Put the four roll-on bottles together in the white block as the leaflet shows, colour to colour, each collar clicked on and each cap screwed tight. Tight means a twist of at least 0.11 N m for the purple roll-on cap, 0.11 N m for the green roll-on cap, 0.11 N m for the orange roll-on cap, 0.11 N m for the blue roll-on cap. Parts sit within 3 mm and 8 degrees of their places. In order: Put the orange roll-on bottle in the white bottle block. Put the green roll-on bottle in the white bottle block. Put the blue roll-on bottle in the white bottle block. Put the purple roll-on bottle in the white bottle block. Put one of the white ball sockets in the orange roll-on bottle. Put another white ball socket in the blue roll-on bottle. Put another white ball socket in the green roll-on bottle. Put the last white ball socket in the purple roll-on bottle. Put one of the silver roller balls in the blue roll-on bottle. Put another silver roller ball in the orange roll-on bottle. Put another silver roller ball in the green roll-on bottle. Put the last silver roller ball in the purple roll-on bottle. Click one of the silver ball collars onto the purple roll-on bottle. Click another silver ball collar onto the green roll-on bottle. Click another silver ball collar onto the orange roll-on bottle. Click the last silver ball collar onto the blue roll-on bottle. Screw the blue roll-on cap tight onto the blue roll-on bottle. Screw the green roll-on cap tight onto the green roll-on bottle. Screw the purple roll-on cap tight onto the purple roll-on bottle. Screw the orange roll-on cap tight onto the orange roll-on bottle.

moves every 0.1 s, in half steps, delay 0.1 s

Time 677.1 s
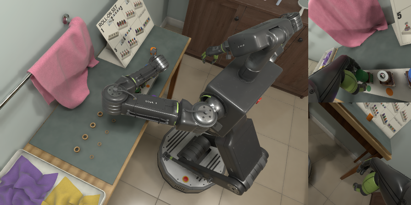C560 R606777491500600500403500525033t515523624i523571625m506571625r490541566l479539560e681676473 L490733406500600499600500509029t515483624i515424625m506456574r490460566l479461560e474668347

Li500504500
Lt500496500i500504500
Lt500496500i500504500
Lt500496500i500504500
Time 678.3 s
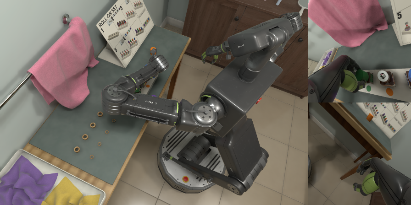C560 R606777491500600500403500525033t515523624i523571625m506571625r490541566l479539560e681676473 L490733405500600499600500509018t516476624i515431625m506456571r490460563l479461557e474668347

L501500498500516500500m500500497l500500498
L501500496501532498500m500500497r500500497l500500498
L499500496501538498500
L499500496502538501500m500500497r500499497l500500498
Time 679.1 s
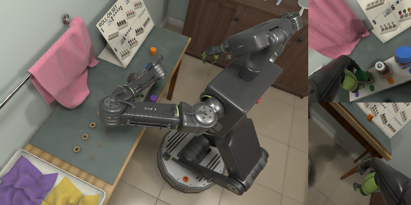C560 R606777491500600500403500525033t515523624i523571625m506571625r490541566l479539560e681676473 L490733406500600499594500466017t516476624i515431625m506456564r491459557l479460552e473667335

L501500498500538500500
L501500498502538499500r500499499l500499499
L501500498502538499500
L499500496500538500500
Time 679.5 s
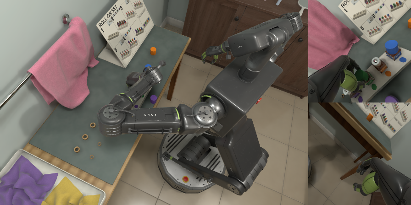C560 R606777491500600500403500525033t515523624i523571625m506571625r490541566l479539560e681676473 L490733406500600500580500440018t515476624i515431625m506455563r490458556l478459551e473668326

L499500498500538500500
L501500498500538500500
L501500498500538500500
L499500498501538498500
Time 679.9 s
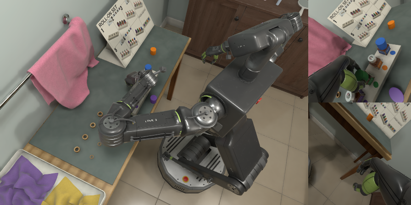C560 R606777491500600500403500525033t515523624i523571625m506571625r490541566l479539560e681676473 L490734406499600499560500420018t516476624i515431625m506455563r490458556l478458551e475668318

L499500498501538498500
L501500498502538501500
L501500498502538501500
L499500498500538500500
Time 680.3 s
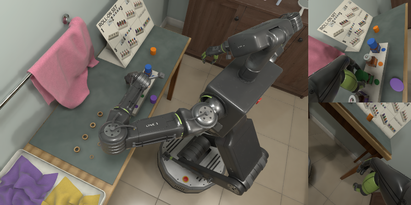C560 R606777491500600500403500525033t515523624i523571625m506571625r490541566l479539560e681676473 L490734406499600500534500406018t515476624i515431625m506455563r490458556l478458551e476669311

L499500498500538500500
L501500498500540500500
L501500498500540500500
L499500498500538500500
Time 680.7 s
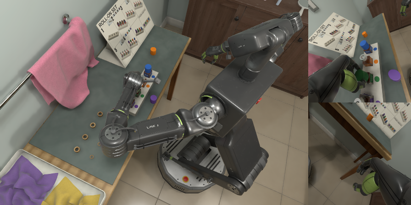C560 R606777491500600500403500525033t515523624i523571625m506571625r490541566l479539560e681676473 L490734405499600500506500400018t515476624i515431625m506455563r490458556l478458551e477668309

L499500498500538500500
L501500498500538500500
L500500500500540500500
L498500499500540500500
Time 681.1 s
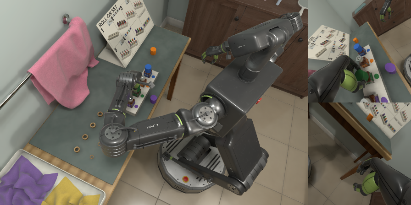C560 R606777491500600500403500525033t515523624i523571625m506571625r490541566l479539560e681676473 L490734405499600500478499403018t516476624i515431625m506455563r490458556l478458551e477668309

L501500498500538500500
L501500498500538500500t500485497r500499500
L501502498500540500500
L500500500500540500500
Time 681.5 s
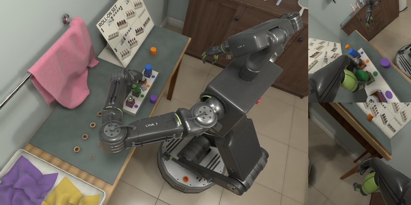C560 R606777491500600500403500525033t515523624i523571625m506571625r490541566l479539560e681676473 L490734405499600500451499413018t516476624i515432625m506455563r490457556l478458551e476670312

L500500500500538500500
L501500498502538501500
L501500498500540500500
L500500500500540500500
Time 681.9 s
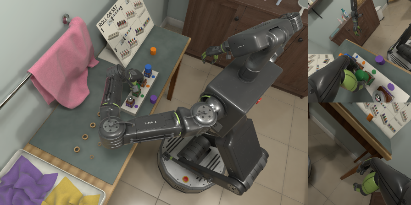C560 R606777491500600500403500525033t515523624i523571625m506571625r490541566l479539560e681676473 L490734405499600500428500431018t515476625i515432625m506455563r490457556l478458551e475672317

L500502500500538500500
L500500500500538500500
L500500500500538500500
L500500500500538500500
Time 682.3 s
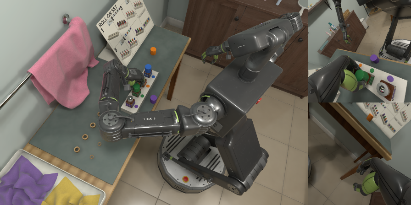C560 R606777491500600500403500525033t515523624i523571625m506571625r490541566l479539560e681676473 L490734405500600500411500455018t516476625i515432625m506455563r490457556l478458551e473673324

L500500500500538500500
L501500498500538500500
L501500498500538500500
L500500500500538500500
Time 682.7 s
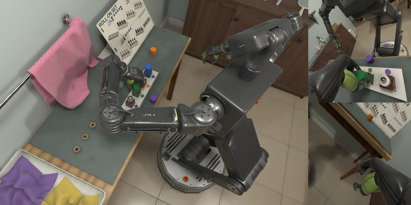C560 R606777491500600500403500525033t515523624i523571625m506571625r490541566l479539560e681676473 L490734405500600501402500482018t516476625i515432625m506455563r490457556l478458551e473675331

L500500500500538500500
L501500498499538502500
L501500498499538502500
L501500498500540500500
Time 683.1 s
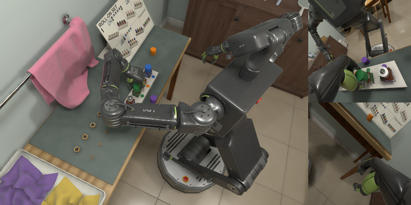C560 R606777491500600500403500525033t515523624i523571625m506571625r490541566l479539560e681676473 L490734405500600501401500511018t516476625i515432625m506455563r490457556l478459551e473675338

L499500498500540500500
L501500498499538502500
L501500498499538502500
L501500498500538500500t499485496
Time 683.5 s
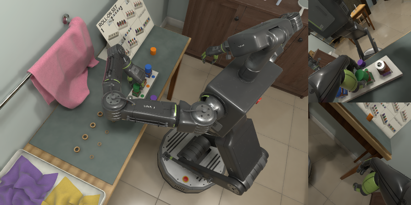C560 R606777491500600500403500525033t515523624i523571625m506571625r490541566l479539560e681676473 L490734405500600501408500539018t516476625i515432625m506455563r490457556l478458551e473676345

L501500498500538500500
L501500498500538500500
L501500498500538500500
L501500498500538500500
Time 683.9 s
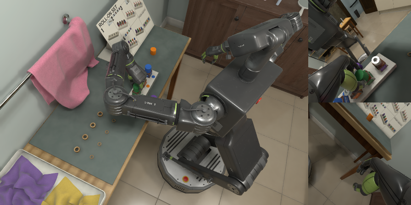C560 R606777491500600500403500525033t515523624i523571625m506571625r490541566l479539560e681676473 L490734406501600501423500564018t515476624i515432625m506455563r490457556l478458551e474676351

L501500498499538502500
L501500498499538502500
L501500498500538500500
L501500498500536500500
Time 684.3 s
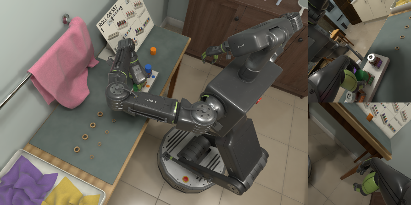C560 R606777491500600500403500525033t515523624i523571625m506571625r490541566l479539560e681676473 L490734406500600500444500583018t515476624i515432625m506455563r490457556l478458551e475676355

L501500498500522500500
hold
hold
Lt500489498i501510498e500488500
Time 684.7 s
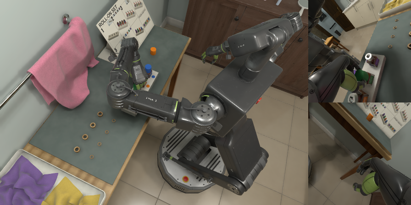C560 R606777491500600500403500525033t515523624i523571625m506571625r490541566l479539560e681676473 L490734406501600500456500590018t515476624i515432625m506455563r490457556l478458551e476676358

L502498499t500496499i500504499
Lt500501500i500499500
L501498496500494500500t500503500i500497500
L501498496500464500500t500505500i500495500e496498484
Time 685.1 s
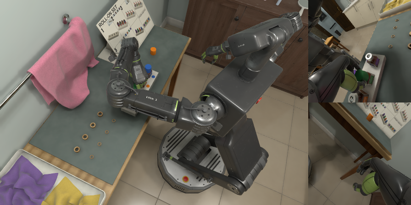C560 R606777491500600500403500525033t515523624i523571625m506571625r490541566l479539560e681676473 L490734406501600500455500590020t515477624i515430625m506455563r490457556l478458551e476675358

L501500496500430500500t500512500i500487500m500501505r500502503l500500503
L497498497500414500500t500510500i500490500m500500506r500503504l500501503
L497498497500410500500t500506500m500500506r500502506l501502506e488504443
L499498496500410500500i500499500m500500506l500501503
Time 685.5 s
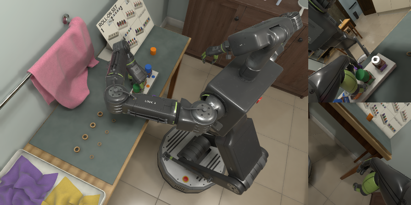C560 R606777491500600500403500525033t515523624i523571625m506571625r490541566l479539560e681676473 L490734406500600500417500556036t515488625i515419625m506455568r490459559l478459553e475676352

L501498496502412501500m500501505r500500503
L502498499502412501500r500500502l500500502e494500426
L501498498501412498500r500500502
L501498498501412498500m500500501r500500502
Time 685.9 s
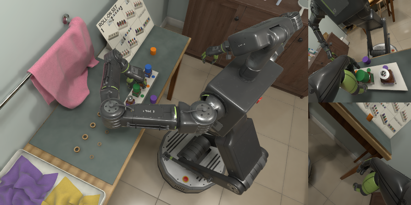C560 R606777491500600500403500525033t515523624i523571625m506571625r490541566l479539560e681675473 L491734406500600500400500492036t515488624i515419625m506456573r490460563l478460557e473676337

L501500496502412501500r500500502l500500502e505492417
L501498498502410501500
L501496496500412500500
L501496498500416500500l501501501
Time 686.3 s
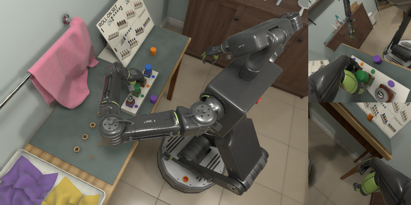C560 R606777491500600500403500525033t515523624i523571625m506571625r490541566l479539560e681676473 L490734406500600500427500432036t515488625i515419625m506456574r490460565l478460559e474675320

L501502496500418500500
L501500498500422500500e512482464
L501498498500428500500
L501496498500430500500
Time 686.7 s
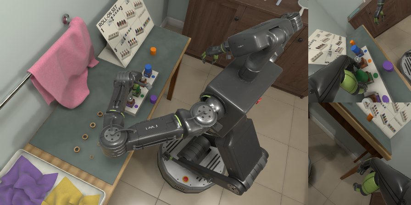C560 R606777491500600500403500525033t515523624i523571625m506571625r490541566l479539560e681676473 L490734405500600499477499403036t515488625i515419625m506456574r490460566l479461560e477672310

L501498498500430500500e501494498
L498498499500428500500
L498498499500424500500
L498500499500416500500
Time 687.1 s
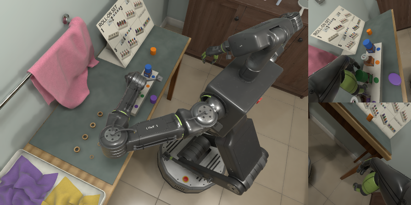C560 R606777491500600500403500525033t515523624i523571625m506571625r490541566l479539560e681676473 L490734405501600499530499405036t515488625i515419625m506456574r490460566l479461560e477671309

L499498502499410502500
L499498502499410502500e481502588
L500498500500410500500
L498500499500410500500
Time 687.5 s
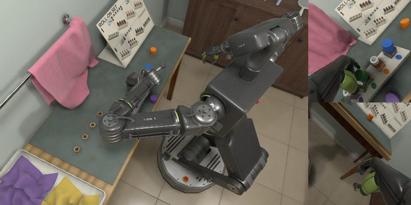C560 R606777491500600500403500525033t515523624i523571625m506571625r490541566l479539560e681676473 L490734406501600500582500442036t515488625i515419625m506456574r490460566l479461560e474672322

L499502498498410499500e499508601
L501500498496410499500e503494600
L501498498496436501500e507484570
L501498496498472501500
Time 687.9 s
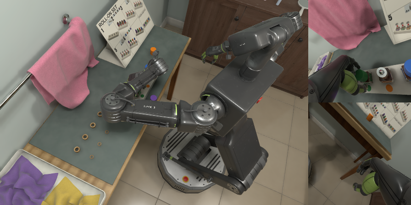C560 R606777491500600500403500525033t515523624i523571625m506571625r490541566l479539560e681675473 L490734406501600501600499503036t515488625i515419625m506456574r490460566l479461560e473673342

hold
L499498496
hold
hold
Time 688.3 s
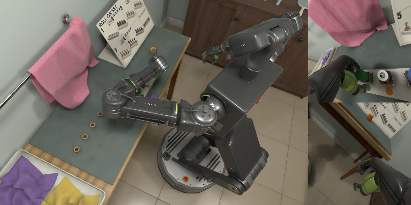C560 R606777491500600500403500525033t515523624i523571625m506571625r490541566l479539560e681676473 L490734405500600501600500509036t515488625i515419625m506456574r490460566l479461560e473672345

hold
L500502500
hold
hold
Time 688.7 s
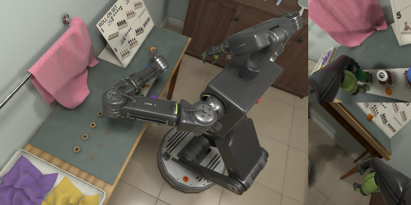C560 R606777491500600500403500525033t515523624i523571625m506571625r490541566l479539560e681676473 L490734406500600500600500509036t515488625i515419625m506456574r490460566l479461560e473672346

hold
Lt500495500i500505500e500490500
L499498496
L499496496i500505500
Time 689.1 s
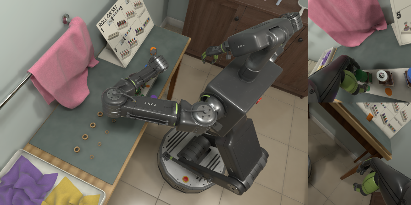C560 R606778491500600500403500525033t515523624i523571625m506571625r490541566l479539560e681676473 L490734406500600500600499509033t515486625i515421625m506456574r490460566l479461560e473671346

Lt500496500i500505500
Lt500496500i500505500
Lt500496500i500505500
Lt500496500i500505500
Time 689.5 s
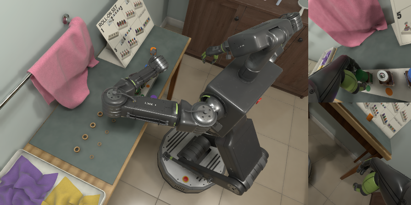C560 R606777491500600500403500525033t515523624i523571625m506571625r490541566l479539560e681676473 L490734406500600500600499509025t515481625i515427625m506456574r490460566l479461560e473671346

Lt500496500i500505500
Lt500495500i500502500
Lt500495500i500499500
Lt500499500i500501500
